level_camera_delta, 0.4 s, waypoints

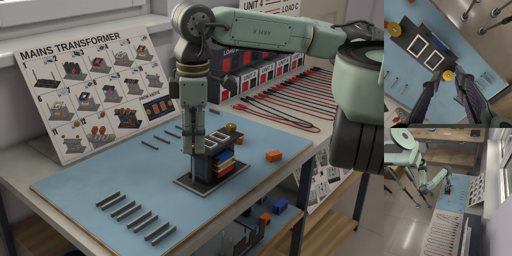R 1 385 725, 0 100 0, 1 0 -100, 31. Base. Camera 512, 0 44 90, 100 0 0

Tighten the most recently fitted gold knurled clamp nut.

R500500500500500500484 B500500500
